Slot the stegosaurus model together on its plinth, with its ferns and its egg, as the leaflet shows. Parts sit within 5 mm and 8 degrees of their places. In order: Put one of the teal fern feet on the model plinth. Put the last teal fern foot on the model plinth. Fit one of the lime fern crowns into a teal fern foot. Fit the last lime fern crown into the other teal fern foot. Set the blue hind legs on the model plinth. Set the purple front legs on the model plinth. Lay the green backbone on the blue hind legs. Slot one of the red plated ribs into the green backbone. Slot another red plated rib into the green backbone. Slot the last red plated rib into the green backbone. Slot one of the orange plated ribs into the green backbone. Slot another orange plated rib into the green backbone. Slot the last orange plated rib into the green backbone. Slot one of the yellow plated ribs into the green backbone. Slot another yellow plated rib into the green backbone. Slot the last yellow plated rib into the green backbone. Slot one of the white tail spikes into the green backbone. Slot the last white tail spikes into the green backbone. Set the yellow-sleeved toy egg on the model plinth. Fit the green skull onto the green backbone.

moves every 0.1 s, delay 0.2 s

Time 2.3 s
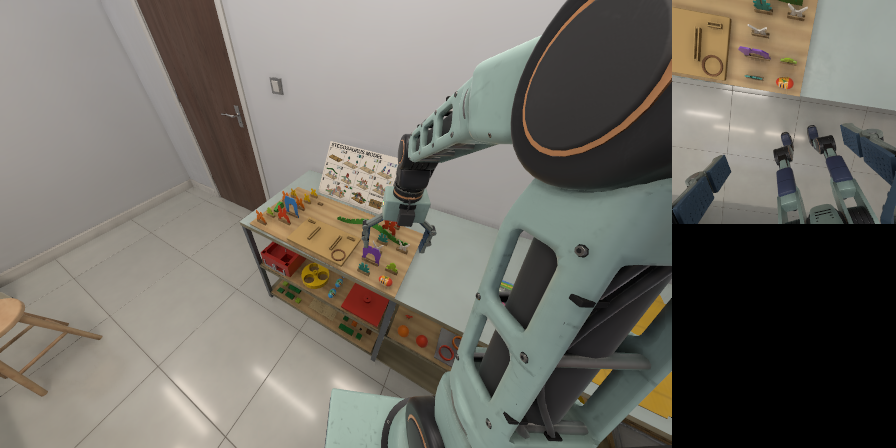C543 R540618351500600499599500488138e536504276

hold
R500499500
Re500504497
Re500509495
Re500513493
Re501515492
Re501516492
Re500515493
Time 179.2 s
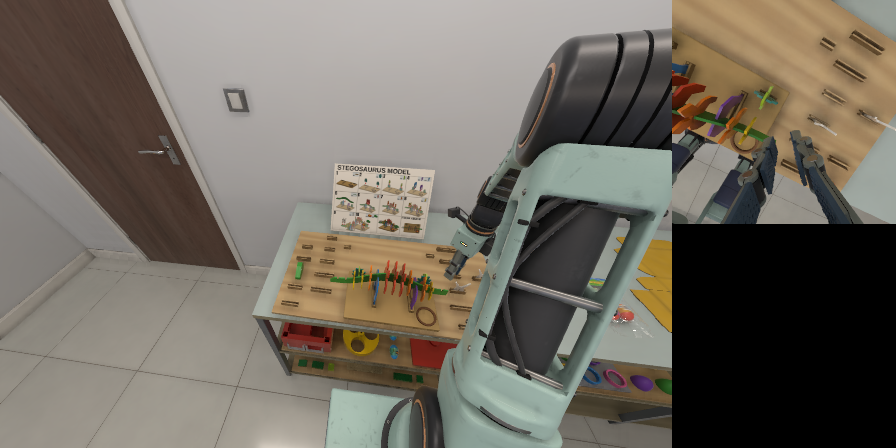C543 R589641348500600499577500564022e551513295

R513508505501482499500
R513508505500482499500
R512508506500482500500
R512509505500482500500
R512509504500482500500
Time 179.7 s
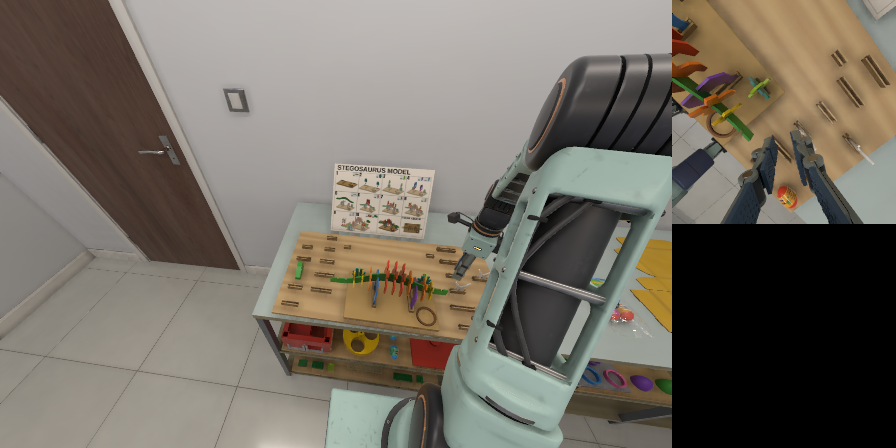C543 R596645351500600500550500587022e558517298

R511509504500481500500
R511510505501482500500
R508510504501485499500
R506510502500490499500
R503508501500495500500
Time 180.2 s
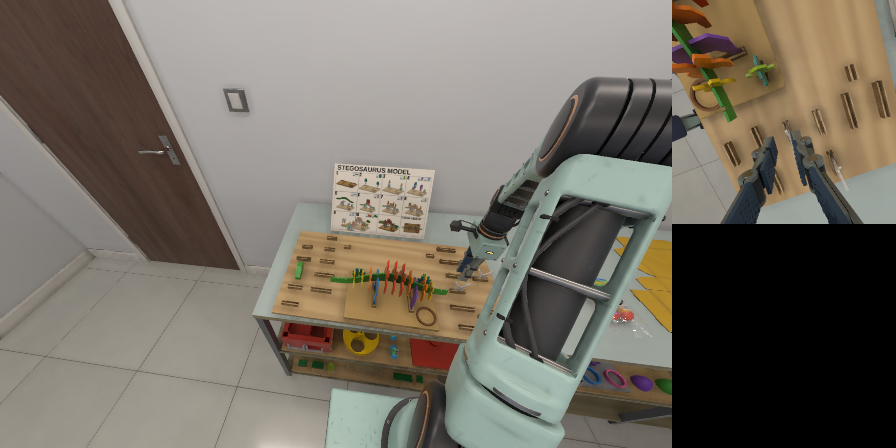C543 R602651353500600500519500598022e564521301

hold
hold
hold
hold
R500505500
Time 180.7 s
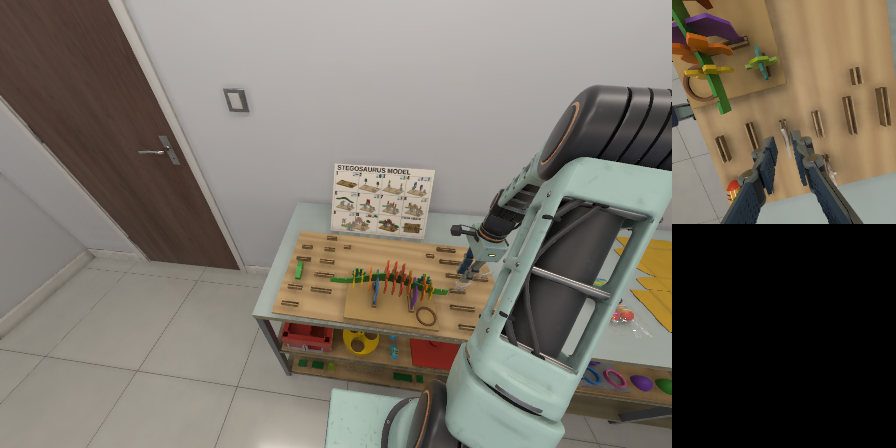C543 R603653353500600500514500599022e566522302

R500510500
R500516500e501507509
R500520499
R500520499
R500516500
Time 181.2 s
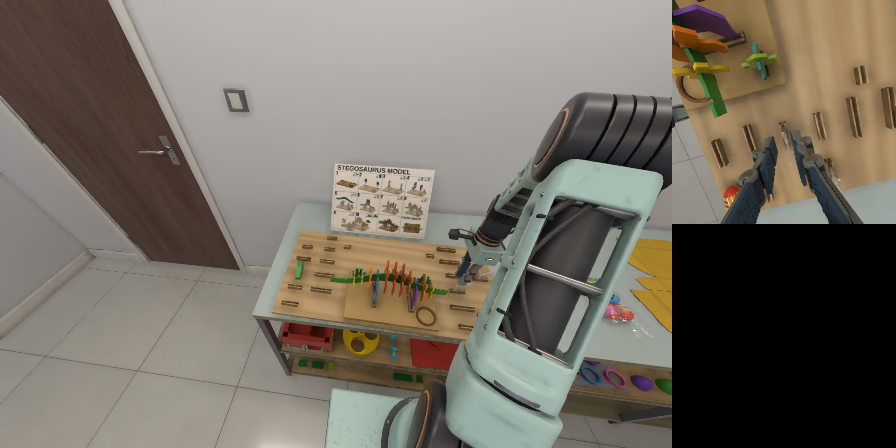C543 R603659353500600500515500599022e567525305

R500511500
R500508500
hold
hold
R500500500500500500478
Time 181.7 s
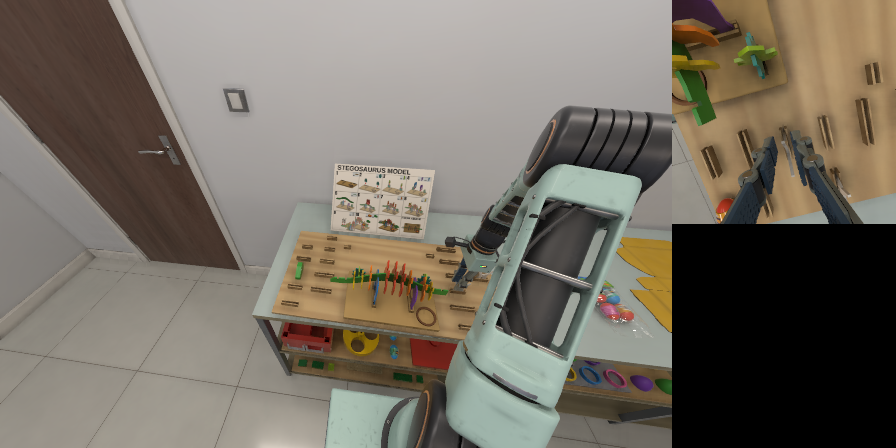C543 R603665353500600500515500599022e569528307

hold
hold
hold
hold
hold
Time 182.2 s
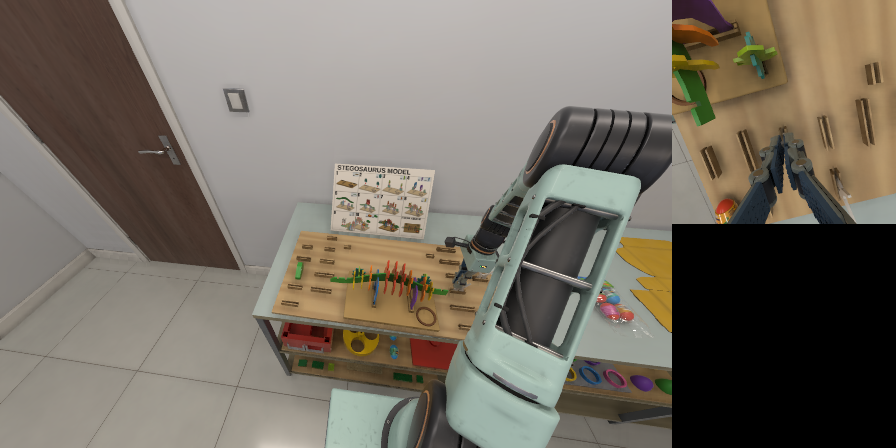C543 R603665353500600500515500599003e569528308

R500499500
R500493500
R500485500
R498472500
R496462500
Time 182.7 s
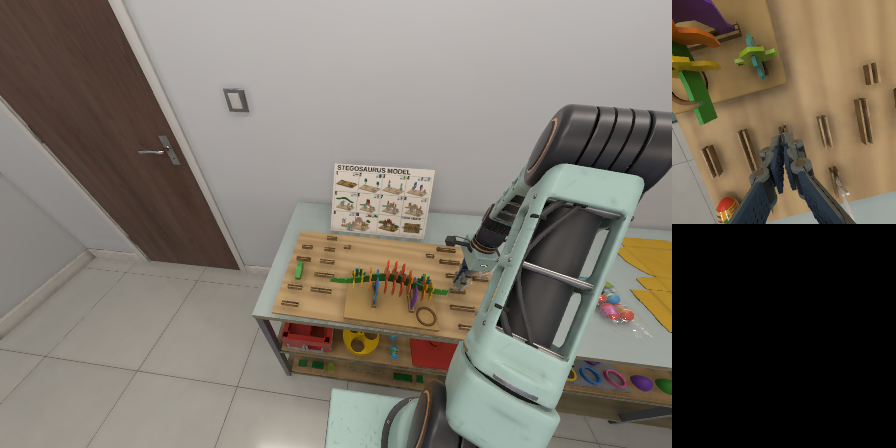C543 R603662353500600500515500599003e568526306

R489454500500504500500
R481452500500510500500
R472454501499514500500
R467460501499516501500
R463466501499518501500
